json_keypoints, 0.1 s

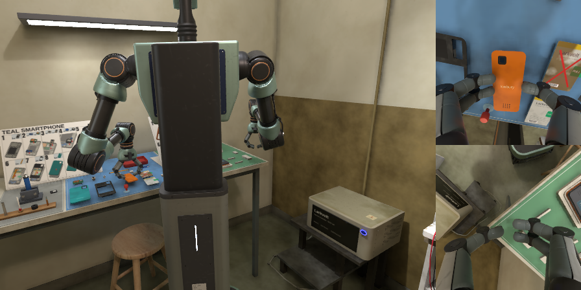R 490 -322 95, 0 0 -100, 20 98 0, 13, tips 0 -15 130, 12 14 130, -12 15 131. L 329 331 28, -4 4 -100, 56 -83 -5, 39, tips 0 29 129, 12 -26 130, -12 -29 131. Base. Camera -872 -36 511, 96 -6 -27, -7 -100 -3
{"right": {"points": [489.8, -321.5, 214.9, 486.6, -337.6, 94.9, 493.2, -305.4, 94.9], "thumb": [0.0, -15.4, 129.9], "index": [11.5, 14.3, 130.4], "middle": [-11.5, 14.7, 130.5]}, "left": {"points": [333.1, 326.0, 147.7, 345.3, 306.6, 26.2, 312.3, 355.3, 29.4], "thumb": [0.0, 28.5, 129.5], "index": [11.5, -26.4, 130.0], "middle": [-11.5, -28.6, 130.9]}, "base": [0.0, 0.0, 0.000]}

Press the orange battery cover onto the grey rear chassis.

{"right": {"points": [489.6, -321.5, 214.9, 486.5, -337.6, 94.9, 493.1, -305.4, 94.9], "thumb": [0.0, -15.3, 129.9], "index": [11.5, 14.6, 130.5], "middle": [-11.5, 15.1, 130.5]}, "left": {"points": [332.4, 325.8, 152.8, 343.8, 307.5, 31.5, 312.3, 354.0, 34.6], "thumb": [0.0, 26.9, 129.1], "index": [11.5, -26.6, 130.7], "middle": [-11.5, -26.3, 130.6]}}
